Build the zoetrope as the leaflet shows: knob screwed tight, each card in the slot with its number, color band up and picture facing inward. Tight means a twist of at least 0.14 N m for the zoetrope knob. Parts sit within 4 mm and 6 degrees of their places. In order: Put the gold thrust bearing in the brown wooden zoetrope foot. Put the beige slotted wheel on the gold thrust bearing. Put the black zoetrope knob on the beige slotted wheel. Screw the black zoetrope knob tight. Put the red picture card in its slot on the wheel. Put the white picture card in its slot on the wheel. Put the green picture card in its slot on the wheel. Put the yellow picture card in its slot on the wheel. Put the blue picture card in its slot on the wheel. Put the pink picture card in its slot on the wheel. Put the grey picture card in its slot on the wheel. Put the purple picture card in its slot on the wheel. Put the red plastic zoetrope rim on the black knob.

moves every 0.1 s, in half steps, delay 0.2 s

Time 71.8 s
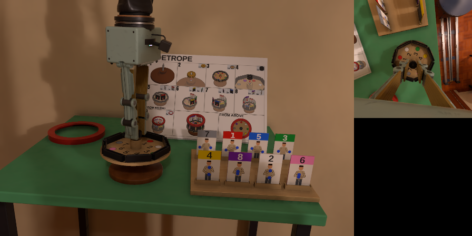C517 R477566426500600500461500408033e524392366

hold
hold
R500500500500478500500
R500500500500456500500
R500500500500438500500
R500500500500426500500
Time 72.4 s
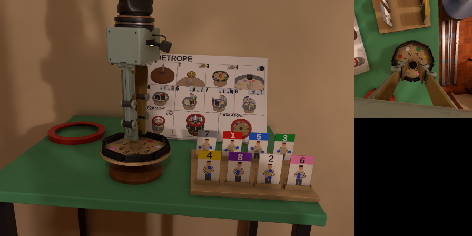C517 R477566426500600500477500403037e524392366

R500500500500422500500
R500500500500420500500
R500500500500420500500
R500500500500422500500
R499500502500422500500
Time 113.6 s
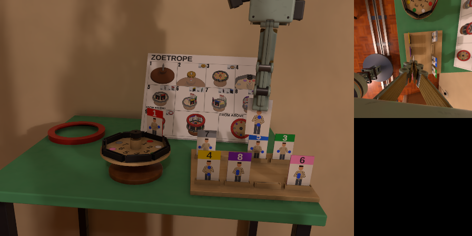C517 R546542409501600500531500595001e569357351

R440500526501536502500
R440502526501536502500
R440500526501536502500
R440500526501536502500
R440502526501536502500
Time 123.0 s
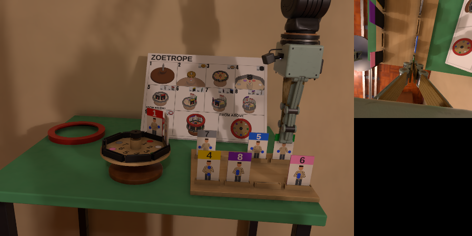C517 R576573439500600500506500600001e585384385

R500476500
R500464500
R500452500
R499440498
R497428497
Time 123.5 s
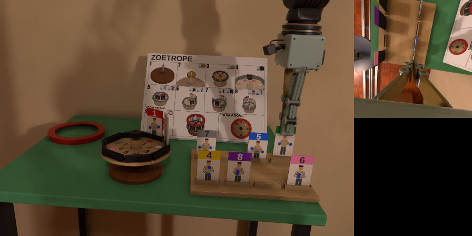C517 R576565439500600500506500600001e586378380

R493422496498506499500
R486418496498512499500
R475424493498518499500
R462432486498526501500
R452448486498534501500
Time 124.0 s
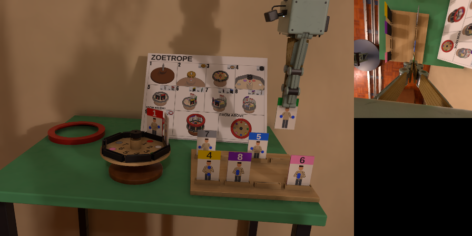C517 R574546438500600501512499599001e586368370

R447462488498536499500
R445480490498538499500
R445490488498538501500
R446496486499538502500
R446498484499538502500
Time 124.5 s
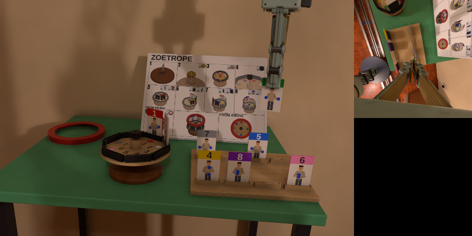C517 R559534434501600500547499588001e579361359

R448500485499536502500
R450500487499536502500
R450500487499538502500
R448500484499538502500
R448500486499538502500
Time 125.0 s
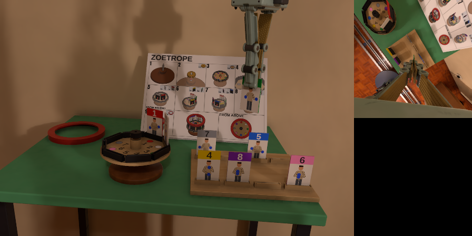C517 R545534430501600500575499566001e571361357

R446502486499536502500
R446500486499536502500
R446498484501538502500
R448498485501538502500
R448500486499536502500
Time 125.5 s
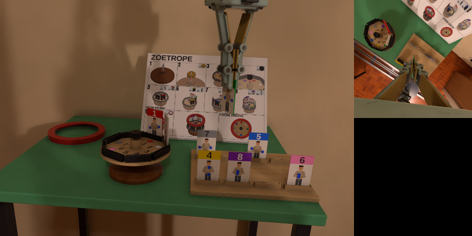C517 R532534427501600500592499539001e564362355

R448502486499536502500
R448502484499538502500
R449500483499538502500
R448500484499538502500
R448500484499536502500
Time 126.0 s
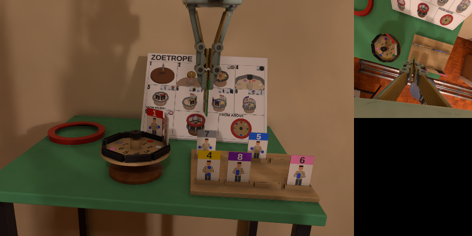C517 R516534422501600500600499500001e555363352

R448500486499536502500
R448498486499538502500
R450498485499538502500
R452502486499536502500
R454506486499532502500
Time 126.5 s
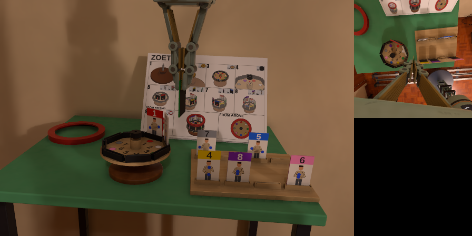C517 R504534418501600500594499467001e548364350

R464518489499526502500
R473532491499518502500
R486548496501510502500
R497554497501504502500
R501554498
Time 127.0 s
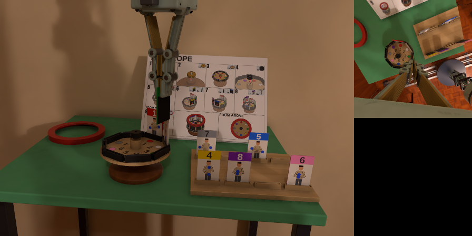C517 R493541415501600499583499445001e540369351

R500548500
R498536499
R500526500
R499518502
R500510500
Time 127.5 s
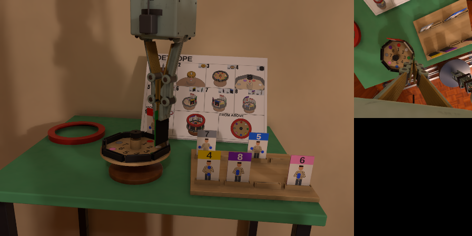C517 R493552415500600500583500444001e537374356

R500504500
R500502500
hold
hold
hold
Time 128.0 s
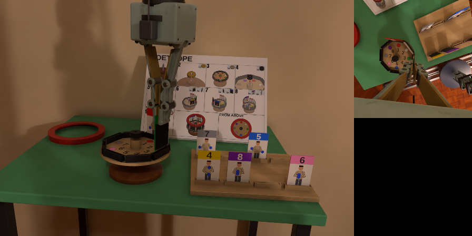C517 R493554415500600500583500444001e536376357

R500504500
R498506501
R498510501
R498512499
R498514501
R499514502
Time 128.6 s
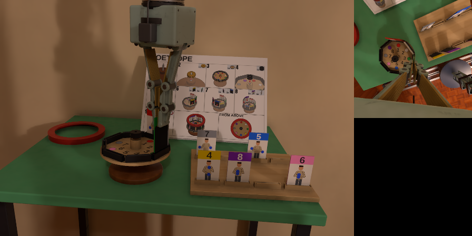C517 R493556415500600500583500444001e535377358

R499512502
R500510500
R500508500
R500508500
hold
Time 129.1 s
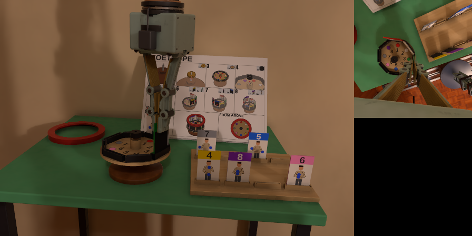C517 R493559415500600500583500444001e534379360

hold
hold
hold
hold
hold
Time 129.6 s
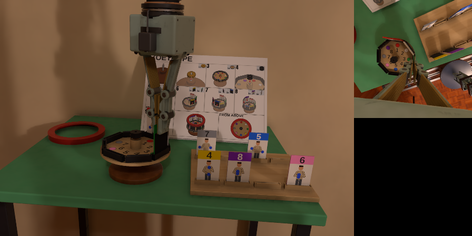C517 R493560415500600500583500444001e534379360

R500500500500500500514
R500500500500500500512
hold
hold
hold
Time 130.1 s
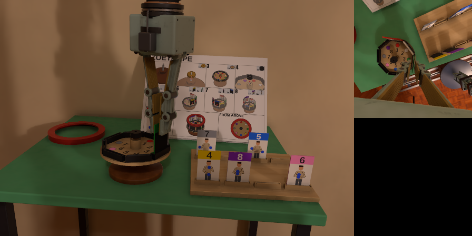C517 R493560415500600500583500444019e534379360

hold
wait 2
R500494500
R498488499
R498476499
R500466500
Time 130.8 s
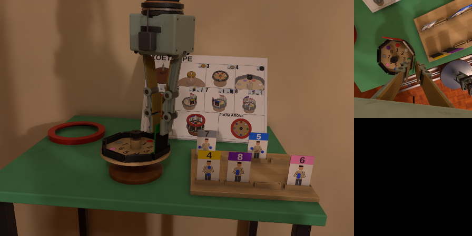C517 R493558415500600500583500444018e534379359

R500456500
R501454498500498500500
R504460499500492500500
R509468498498486499503
R513482497498478499500
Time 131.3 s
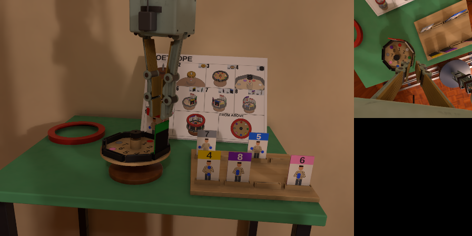C517 R493548415500600501584501446018e537373355

R516492496498472499500
R518498494500468500500
R518502494501464498500
R519502492501462498500
R518504494500464500500
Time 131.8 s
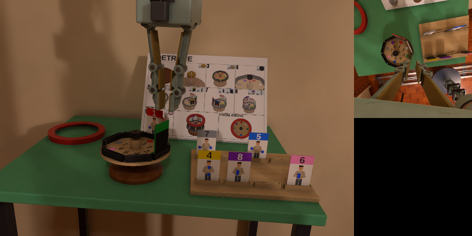C517 R497545414500600500595500468021e541369353

R522504495498464499500
R522504495498464499500
R520504495500464500500
R520504495500462500500
R522502495501462498500
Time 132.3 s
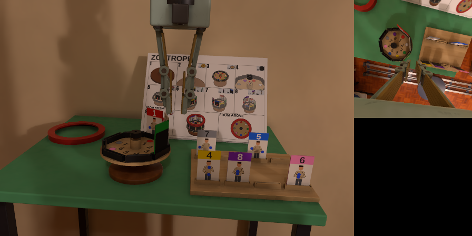C517 R502546413500600500600500503021e543368353

R520502495501464498500
R518502494500464500500
R520502495500464500500
R522504493501464498500
R520504493501464498500
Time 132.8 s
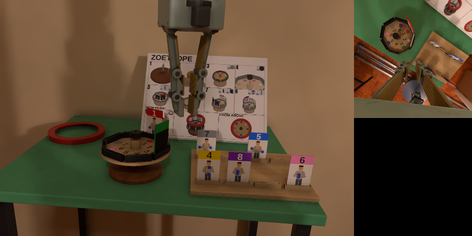C517 R508547411500600500593500538021e546367353

R518504494498464499500
R518504494498464499500
R518504494500464500500
R520502495500464500503
R520502495501462498500
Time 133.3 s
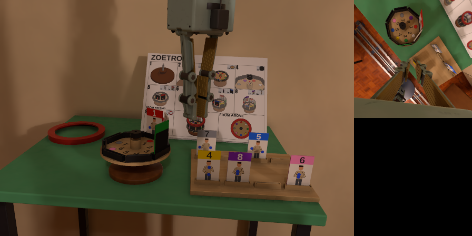C517 R513548409500600500571500570021e549366353

R520504495501462498500
R518504494500464500500
R520504495500464500500
R518510494500464500500
R516520496501464498500
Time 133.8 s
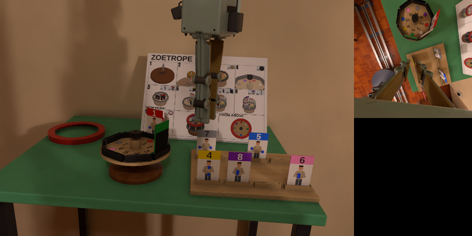C517 R519549408500600500542500591024e551365353

R511534499499466498500
R507546498498468499500
R504556501500472500500
R502558501502478501496
R500556500502488501500
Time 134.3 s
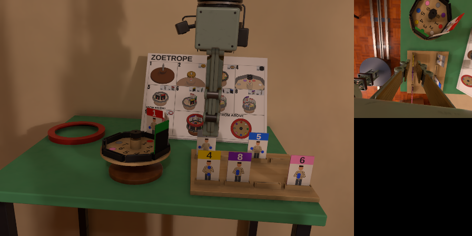C517 R522557407500600499514501599024e550368358

R499548502502496501495
R498538499
R499530498
R501522498
R501512498500500500500
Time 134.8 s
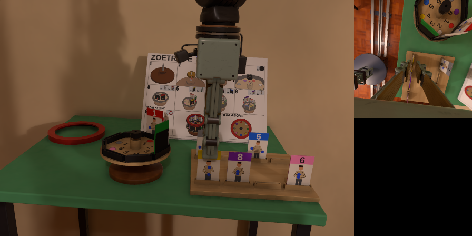C517 R521571407500600500506500600019e545379366

R501504498
R500502500
hold
hold
R500500500500500500481
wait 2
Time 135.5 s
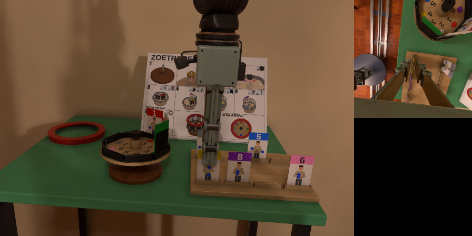C517 R521573407500600500506500600019e544380367

hold
hold
hold
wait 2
R500496500
R501490498
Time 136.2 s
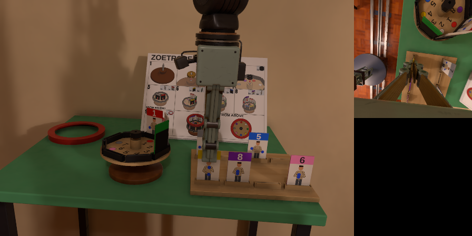C517 R521573407500600500506500600001e544380367

R501484498
R501476498
R500464500
R499450502
R499438502
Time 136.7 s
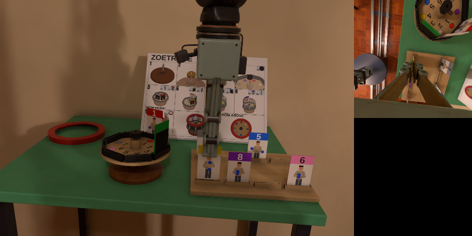C517 R521569407500600500506500600001e546377365

R498426501
R494420500498504499500
R491422502498512499500
R485428502498520499500
R481434501498528499500
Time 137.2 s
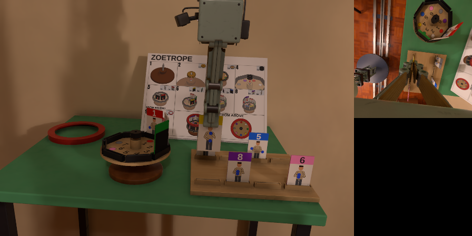C517 R521550407500600501509499600001e551366355

R477448500498534499500
R477460500500538500500
R479478501500538500500
R482490499498538499500
R481498501500538500500
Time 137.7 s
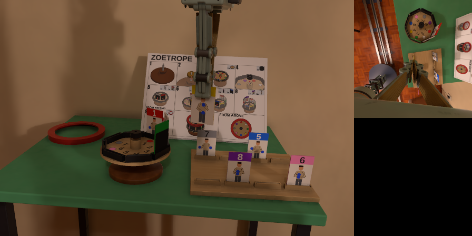C517 R515535407500600500541500591001e554358344

R481500501500538500500
R482500499500538500500
R482500499499538502500
R482500499499538502500
R481500501499538502500
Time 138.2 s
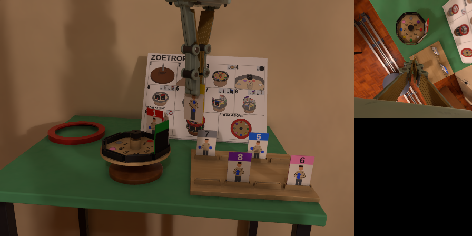C517 R510534407501600500571500570001e551359344

R481502501500536500500
R481500501500536500500
R482500499502538501500
R484500500501538502500
R482500499499538502500
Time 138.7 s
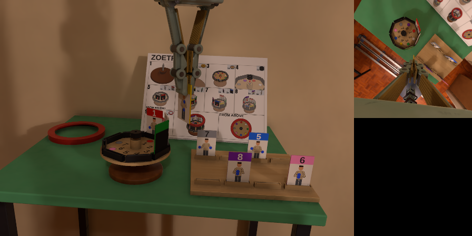C517 R505534407500600500592500540001e548360344

R482500499499538502500
R482500499500538500500
R484498500500538500500
R484498500500538500500
R484498500500538500500
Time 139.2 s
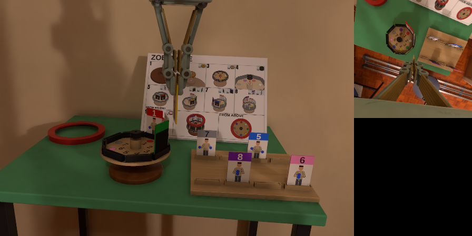C517 R500534407500600500600500504001e546361344

R482498499500538500500
R481500501499536502500
R481502501499536502500
R482502499500538500500
R482502497500538500500
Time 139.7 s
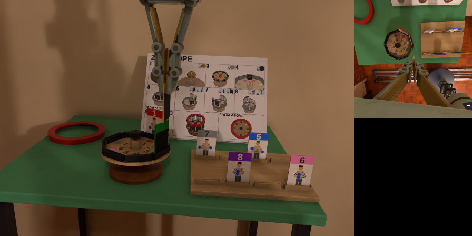C517 R496534407500600500596500472001e544362344

R482500499502538501500
R481500501499538502500
R482500499499538502500
R481502501500538500500
R482500499500538500500
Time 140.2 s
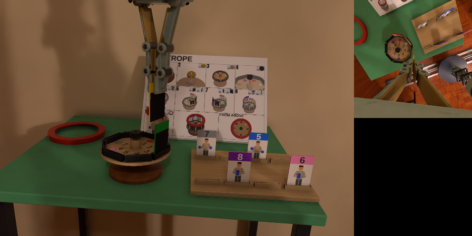C517 R490534407500600500577500436001e540363344

R481500501500538500500
R481500501500538500500
R481498501501538502500
R482500499501536502500
R484502500500536500500
